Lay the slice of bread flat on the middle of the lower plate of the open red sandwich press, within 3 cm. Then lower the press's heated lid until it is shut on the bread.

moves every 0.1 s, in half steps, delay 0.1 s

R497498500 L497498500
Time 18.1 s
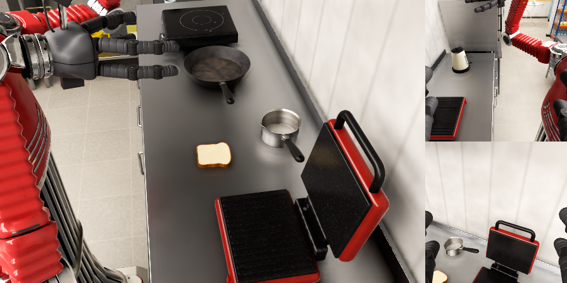C543 R476587391583516553555490417126t518426647i518574647m482574647r482426647e438646318 L434598495516524404401503484126t518574647i518426647m482426647r482574647e410662569

R503508508t500504500i500496500m500496500r500504500
R513526522t500507500i500493500m500493500r500507500
R525548538496498502500t500510500i500490500m500490500r500510500
R530562551486496504500t500510500i500490500m500490500r500510500 L500496500
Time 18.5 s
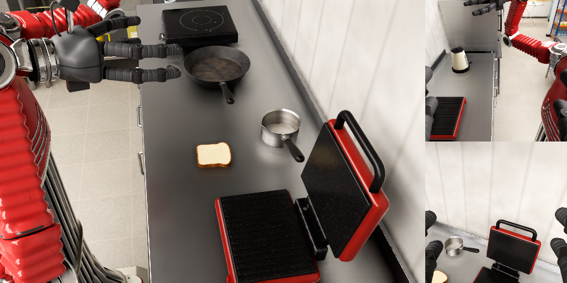C543 R478592395583517553555490417117t518433647i518566647m482566647r482434647e439649319 L433598495516524404401503484126t518574647i518426647m482426647r482574647e410662570

R531572559478494507500t500509500i500490500m500490500r500510500
R530576563474492509500t500507500i500489500m500489500r500510500
R528582568472492507500t500505500i500489500m500489500r500511500
R526582568472492507500t500505500i500489500m500489500r500511500
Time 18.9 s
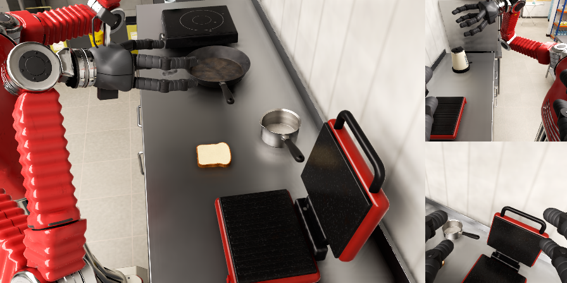C543 R485611409579532553560477424092t518444647i518552647m482552647r482448647e444653324 L434598495517524404401503484126t518574647i518426647m482426647r482574647e410662570

R523582571472490507500t500506500i500489500m500489500r500511500
R520582571472490507500t500507500i500489500m500489500r500511500e533520548
R517584571472490507500t500508500i500489500m500489500r500511500
R513582570472490505500t500509500i500489500m500489500r500511500
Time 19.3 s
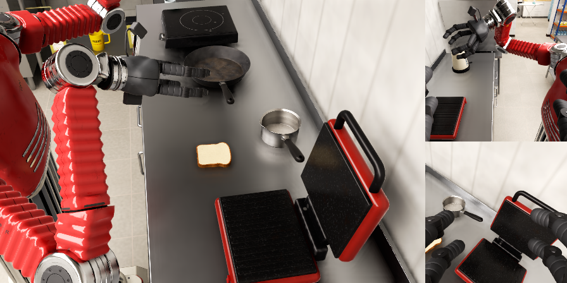C543 R489627422574544551566468432073t518452647i518541647m482541647r482459647e450656333 L434598495516524404401503484126t518574647i518426647m482426647r482574647e410662569

R512584572472490505500t500509500i500489500m500489500r500511500
R510582573473490503500t500509500i500495500m500495500r500505500
R507582573473490503500t500509500i500496500m500496500r500505500
R505582573473490503500t500509500
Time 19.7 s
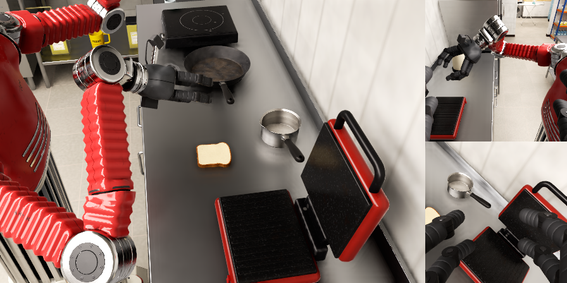C543 R492645437569556546571457444053t518463647i518532647m482532647r482468647e455660344 L434598495517524404401503484126t518574647i518426647m482426647r482574647e410662569

R502584574473490503500t500505500
R502582574473490500500t500502499i500497499m500497499r500503499
R500580572473492500500t500502500i500499500m500499500r500500499
R500580572473492500500t500502500e516522573
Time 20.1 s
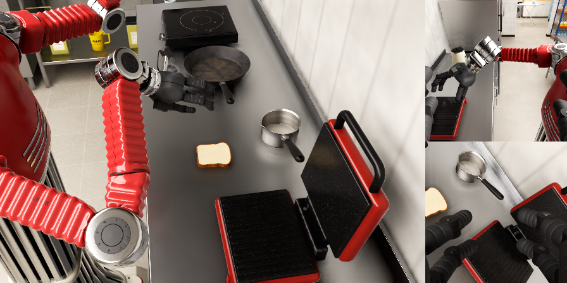C543 R493663452566565539575449459045t518468647i518530647m482530647r482471646e460663357 L434598495517524404401503484126t518574647i518426647m482426647r482574647e410662570

R499584574474490499500r500499500
R498584572474490499500
R497582570473492497500
R498584572473492497500
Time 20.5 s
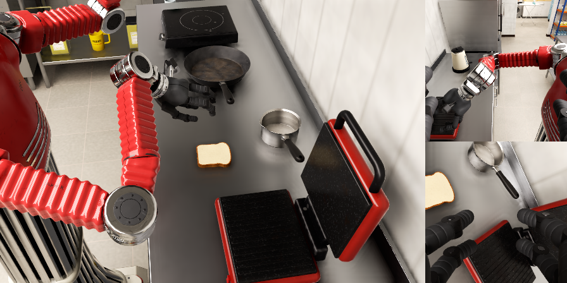C543 R493681466564571529577442474044t518470647i518530647m482530647r482470646e462666372 L434598495517524404401503484126t518574647i518426647m482426647r482574647e410662570

R498584572474492496500
R496584571474492496500e502494576
R497586570474492496500e498494581
R500588569474492496500
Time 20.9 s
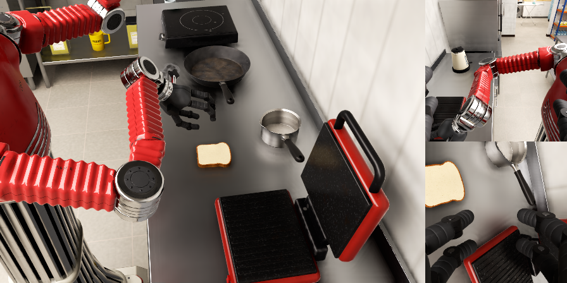C543 R493700481565574519576436490044t518470647i518530647m482530647r482470646e462667389 L434598495517524404401503484126t518574647i518426647m482426647r482574647e410662570

R503588566476492494500e487500584
R507590565474492493500e483494589
R511584557478494494500e477502584
R513580549487496497500e476506572
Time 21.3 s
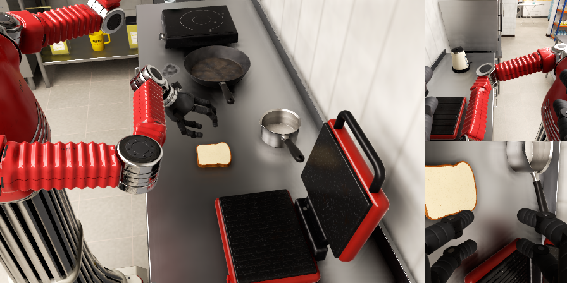C543 R494719494567574509574433505044t518470647i518530647m482530647r482470646e458667407 L434598495517524404401503484126t518574647i518426647m482426647r482574647e410662569

R515570537494498498500e479504554
R519552524e484510534
R512532513
R505514507
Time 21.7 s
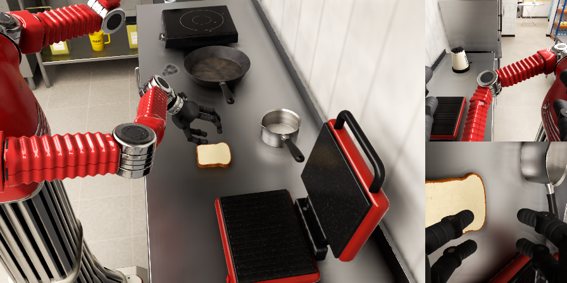C543 R498731500568573507573432508044t518470647i518530647m482530647r482470646e455669416 L434598495516524404401503484126t518574647i518426647m482426647r482574647e410662570

hold
hold
hold
hold
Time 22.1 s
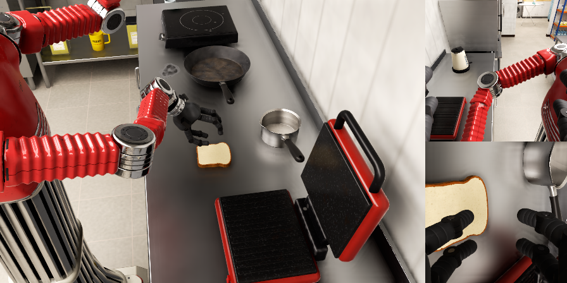C543 R498731500567573507573432508044t518470647i518530647m482530647r482470646e454669416 L434598495516524404401503484126t518574647i518426647m482426647r482574647e410662569

R498494499
R498492499
hold
R497494500
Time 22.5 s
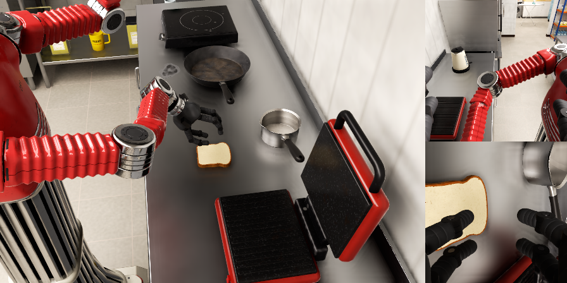C543 R498731500567573508573432508044t518470647i518530647m482530647r482470646e455669416 L434598495516524404401503484126t518574647i518426647m482426647r482574647e410662569

hold
hold
R510508501
R521522503
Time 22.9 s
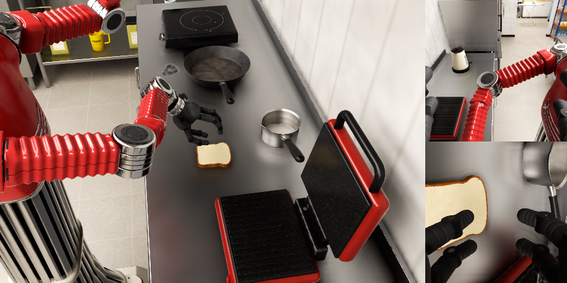C543 R499731500567573508573432508044t518470647i518530647m482530647r482470646e454669416 L434598495516524404401503484126t518574647i518426647m482426647r482574647e410662569

R531538504
R533546505
R524546503
R514540502
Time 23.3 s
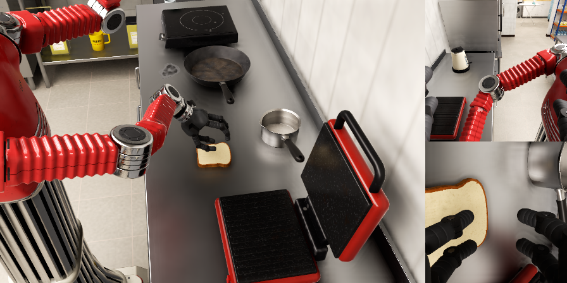C543 R505741501567573507573432508044t518470647i518530647m482530647r482470646e451673419 L434598495516524404401503484126t518574647i518426647m482426647r482574647e410662569

R504528501
R500518500
R487508499500498500500
R475500502500494500500
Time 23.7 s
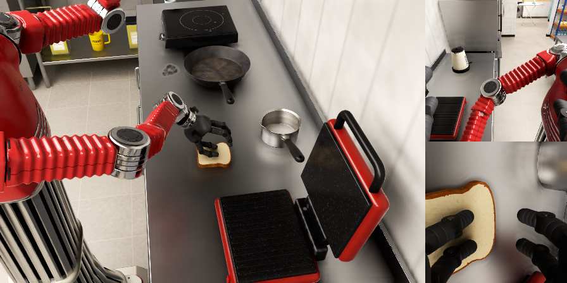C543 R505746501567574508573432508044t518470647i518530647m482530647r482470646e450676421 L434598495516524404401503484126t518574647i518426647m482426647r482574647e410662569

R460496503500490500500
R448496502500488500500
R436496503500486500500
R425496506500482500500e507508477
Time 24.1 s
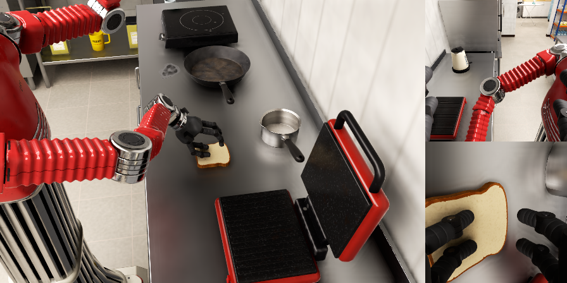C543 R495746502567573513572432514044t518470647i518530647m482530647r482470646e452676417 L434598495516524404401503484126t518574647i518426647m482426647r482574647e410662569

R421498505500480500500
R418498505500482500500
R421496505498482499500
R417496507500482500500
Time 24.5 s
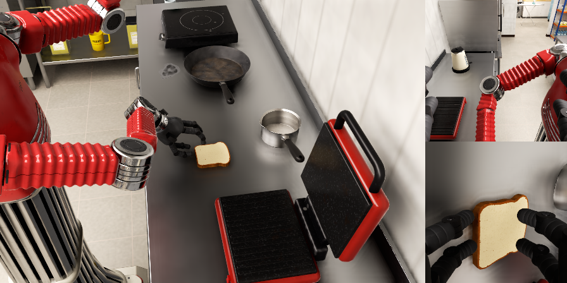C543 R479746503564573522569432524044t518470647i518530647m482530647r482470646e453677413 L434598495516524404401503484126t518574647i518426647m482426647r482574647e410662569

R421496505500482500500
R421498505499482502500
R421498505499480502500
R422496506500482500500e495510503
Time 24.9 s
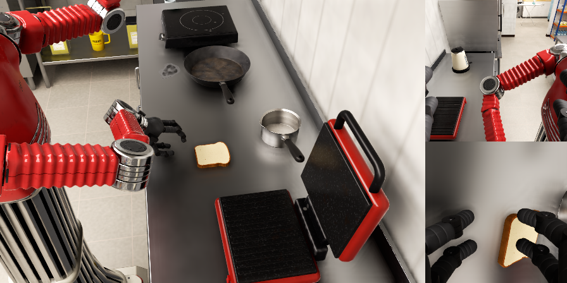C543 R463746505561573530566432533044t518470647i518530647m482530647r482470646e453677413 L434598495516524404401503484126t518574647i518426647m482426647r482574647e410662569

R428496506500484500500e493512505
R438498504500486500500
R455496503500490500500
R465496501500492500500
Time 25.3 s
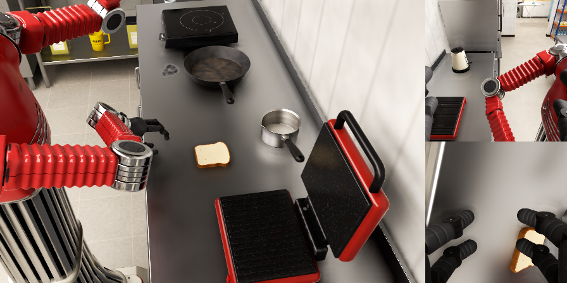C543 R450746506558573536562432539044t518470647i518530647m482530647r482470646e451679414 L434598495516524404401503484126t518574647i518426647m482426647r482574647e410662569

R473488495
R471480485
R462478474
R447484464
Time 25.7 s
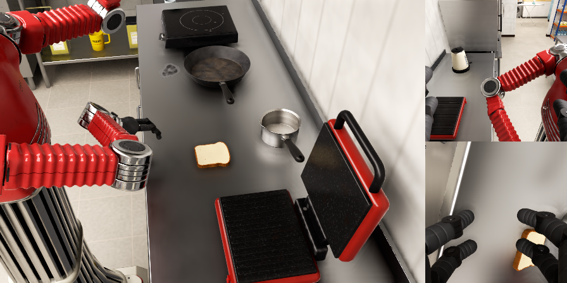C543 R443743503557573538561432540044t518470647i518530647m482530647r482470646e452678414 L434598495516524404401503484126t518574647i518426647m482426647r482574647e410662569

R438500456501500498500
R432516453e493504508
R444534461501500498500e491506513
R463544475
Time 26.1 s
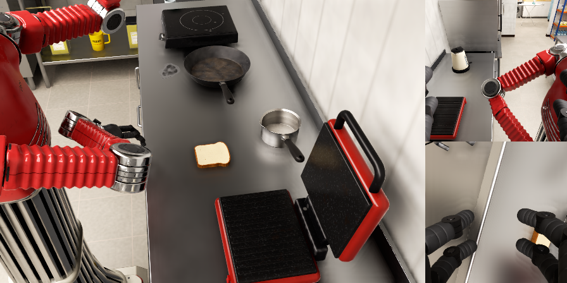C543 R431746495557572539560431540044t518470647i518530647m482530647r482470646e451680414 L434598495516524404401503484126t518574647i518426647m482426647r482574647e410662569

R484546488e487516512
R496538499e491504513
R502520501e496498510
R500506500500500500500
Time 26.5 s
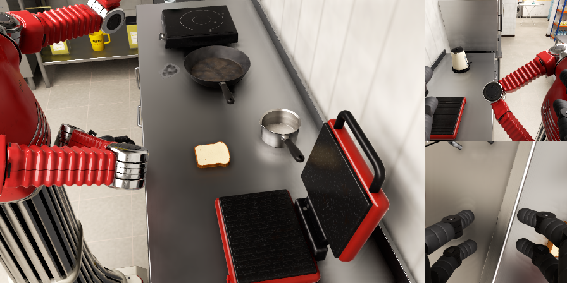C543 R429754493558572538560431540044t518470647i518530647m482530647r482470646e449682416 L434598495516524404401503484126t518574647i518426647m482426647r482574647e410662569

hold
hold
R506472500500502500500
R514446502498506499500
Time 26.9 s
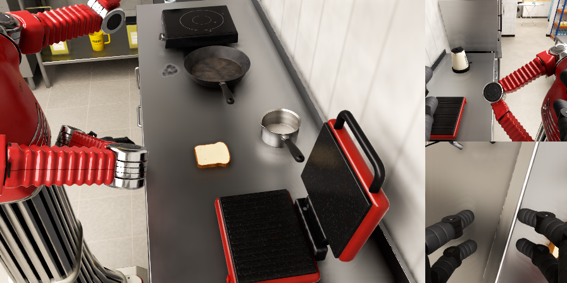C543 R430753493558572538561431539044t518470647i518530647m482530647r482470646e450681416 L434598495516524404401503484126t518574647i518426647m482426647r482574647e410662569

R541434504498510499500
R567436508500514500500
R593446510500514500500
R604458512500514500500e524464473
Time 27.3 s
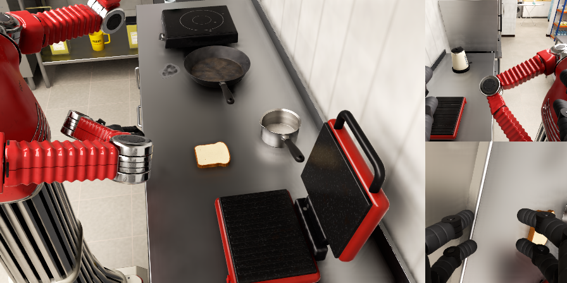C543 R442741495561572533563431534044t518470647i518530647m482530647r482470646e454672414 L434598495517524404401503484126t518574647i518426647m482426647r482574647e410662569

R611470513500514500500e518474473
R611480513501514498500
R616486514501514498500
R616494514500516500500
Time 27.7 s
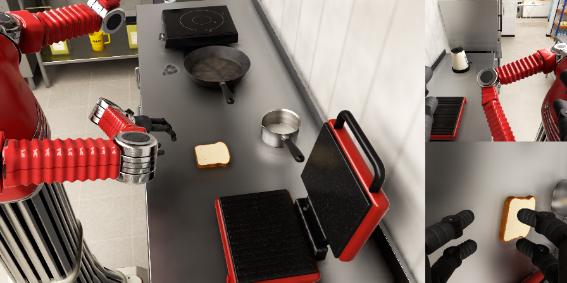C543 R469737498564572526567431527044t518470647i518530647m482530647r482470646e457667410 L434598495516524404401503484126t518574647i518426647m482426647r482574647e410662569

R616500514500516500500
R613506514501514498500
R610512514501512498500
R600518513500512500500
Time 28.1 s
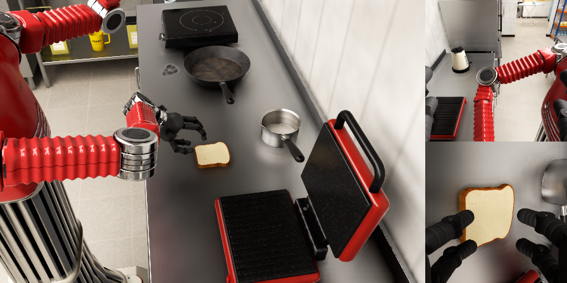C543 R490739500567572520569430520044t518470647i518530647m482530647r482470646e457667412 L434598495517524404401503484126t518574647i518426647m482426647r482574647e410662569

R581524510500510500500
R560526508501508498500
R534526503501506498500
R514522502
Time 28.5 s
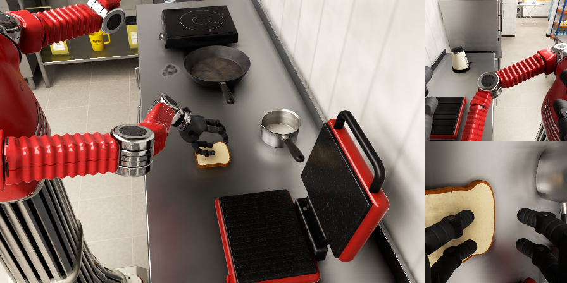C543 R504745501568572515570431516044t518470647i518530647m482530647r482470646e453670417 L434598495517524404401503484126t518574647i518426647m482426647r482574647e410662570

R493512502
R477502501500496500500e501510493
R460498503500492500500
R453498502500492500500
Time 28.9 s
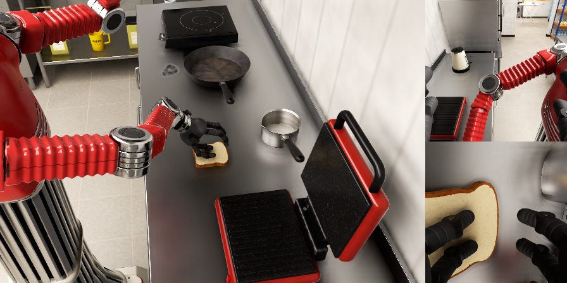C543 R500747502567572517570431517043t518470647i518530647m482530647r482471646e453672417 L434598495516524404401503484126t518574647i518426647m482426647r482574647e410662570

R466496502500494500500
R483496501r500498501
hold
hold
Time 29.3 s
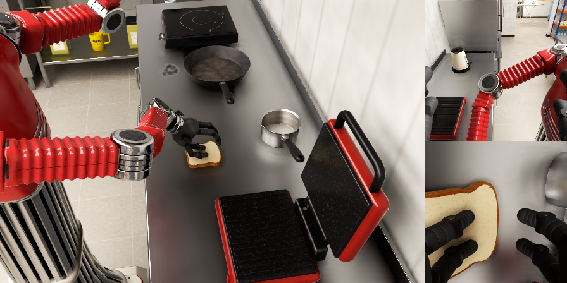C543 R496746502567572518569431519043t518471647i518530647m482530647r482470647e454672416 L434598495516524404401503484126t518574647i518426647m482426647r482574647e410662569

R487498502500498500500
R473498503500496500500
R458498503500492500500t500499500
R448496502500490500500r500498500
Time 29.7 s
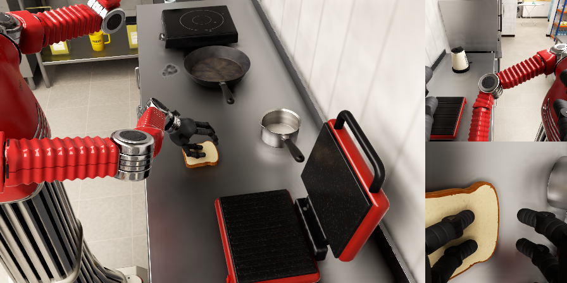C543 R491747503566572520569431521043t518471647i518530647m482530647r482471647e454672415 L434598495516524404401503484126t518574647i518426647m482426647r482574647e410662569

R436496503500488500500
R427498505500486500500
R424498505500486500500
R424498505500486500500t500499500
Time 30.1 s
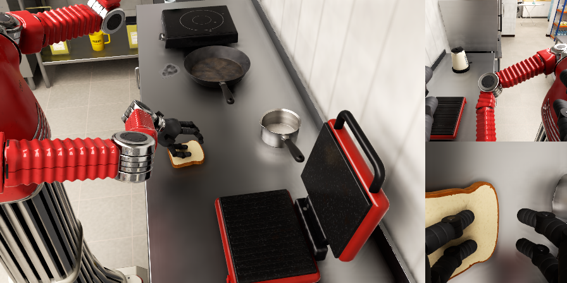C543 R477747504564572526567431527044t518470647i518530647m482530647r482470647e454672414 L434598495516524404401503484126t518574647i518426647m482426647r482574647e410662569

R422496506500486500500r500498500
R422498506500486500500
R424498505500486500500e493512505
R425498506500486500500
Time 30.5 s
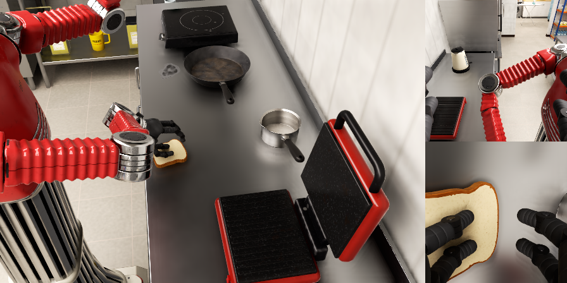C543 R462747505561572533563430534044t518470647i518530647m482530647r482470647e454673415 L434598495516524404401503484126t518574647i518426647m482426647r482574647e410662569

R432496504500488500500
R444496504500490500500r500498500
R458498503500492500500
R467496501500494500500t500499500
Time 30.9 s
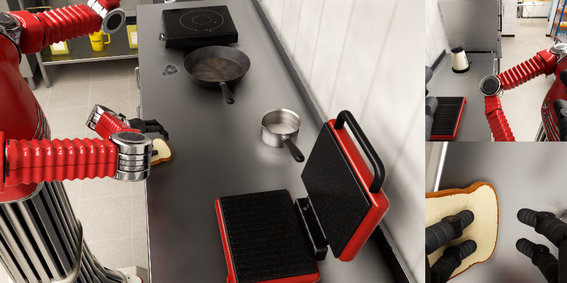C543 R450746506559572538560430539044t518470647i518530647m482530647r482470647e452674417 L434598495516524404401503484126t518574647i518426647m482426647r482574647e410662569

R473488495500496500500r500499500
R471480488
R462478474
R447484464t500501500r500501500
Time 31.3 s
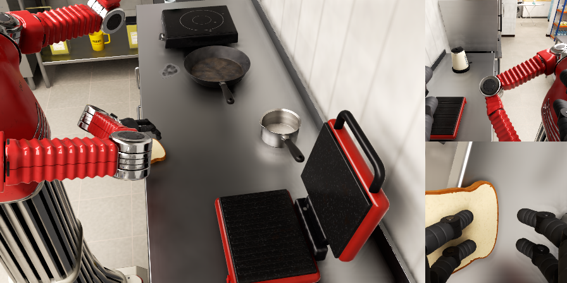C543 R444744504558572539560430540045t518469647i518530647m482530647r482469646e453673417 L434598495516524404401503484126t518574647i518426647m482426647r482574647e410662569

R438498456
R435514456
R444534464e484538500
R460544476e483542498
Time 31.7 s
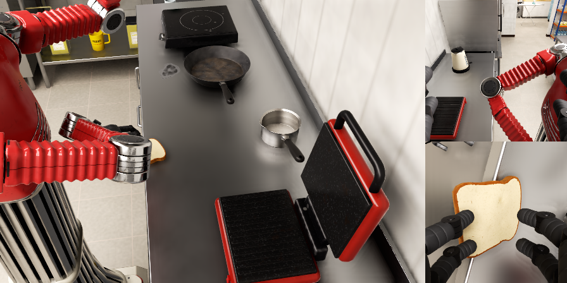C543 R431747495558572539560430540044t518470647i518530647m482530647r482470646e451678416 L434598495516524404401503484126t518574647i518426647m482426647r482574647e410662569

R484544488e486530501
R497534497e491510508
R502518501
hold
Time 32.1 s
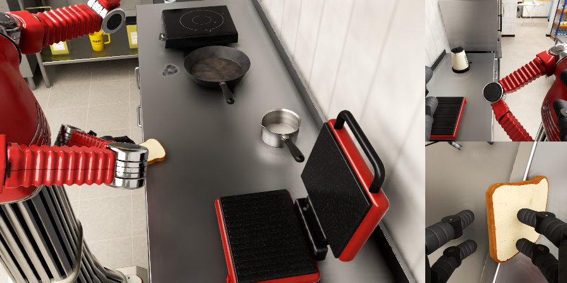C543 R429755494558572539560430540044t518470647i518530647m482530647r482470646e449681417 L434598495516524404401503484126t518574647i518426647m482426647r482574647e410662569

hold
hold
R508498507
R518498513
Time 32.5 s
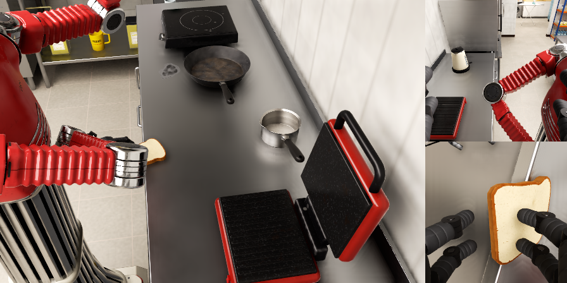C543 R430755494558572539560430540044t518470647i518530647m482530647r482470646e449681417 L434598495516524404401503484126t518574647i518426647m482426647r482574647e410662569

R525496517
R525496517
R521496516
R515496510
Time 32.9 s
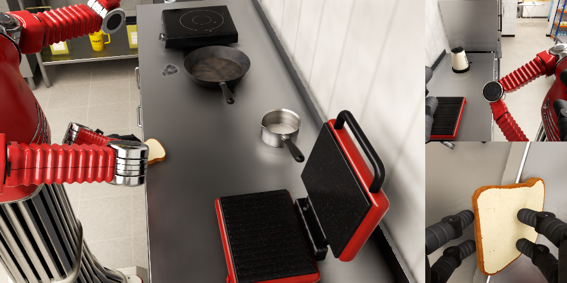C543 R435755498558572538560431540044t518470647i518530647m482530647r482470646e450680417 L434598495516524404401503484126t518574647i518426647m482426647r482574647e410662569

R509496505
hold
hold
hold
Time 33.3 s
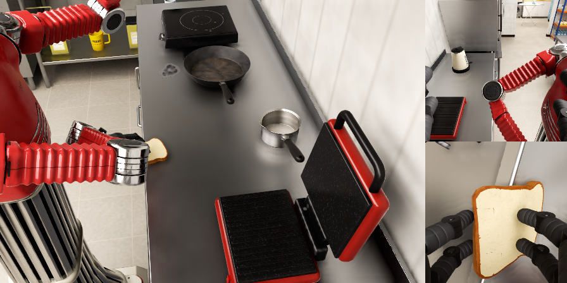C543 R436755498558572539560431540044t518470647i518530647m482530647r482470646e450679417 L434598495516524404401503484126t518574647i518426647m482426647r482574647e410662569

R497494500t500503500i500496500m500496500r500503500
R497492500t500507500i500492500m500492500r500507500
R499490502t500510500i500489500m500489500r500510500
R500490500t500511500i500488500m500488500r500511500
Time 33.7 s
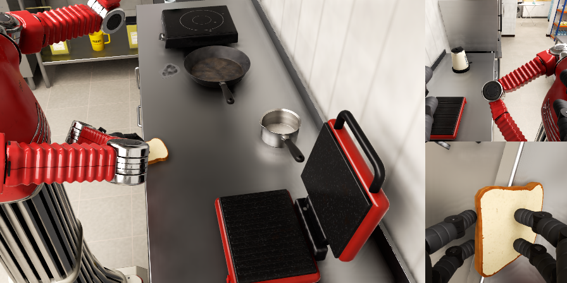C543 R436754498558572539560430540031t518476647i518523647m482523647r482475647e450679417 L434598495516524404401503484126t518574647i518426647m482426647r482574647e410662569

R498490499t500511500i500492500m500492500r500512500
R498490499t500505500i500494499m500494499r500505500
Rt500504500i500495499m500495499r500505500
R500494500t500503499i500494498m500494498r500504499
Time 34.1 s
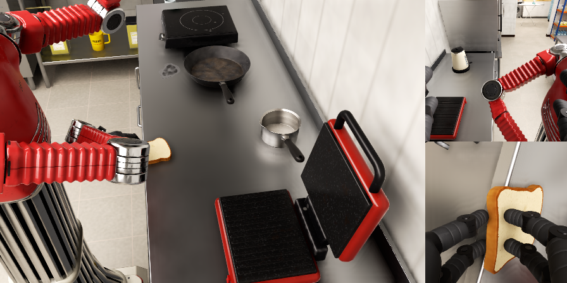C543 R436753498558572539560430540014t518485647i518515647m482515647r482484647e450678417 L434598495516524404401503484126t518574647i518426647m482426647r482574647e410662569

R500490500
R498484499t500503499i500495499m500495499r500504499
R497472500r500503499
R497460500
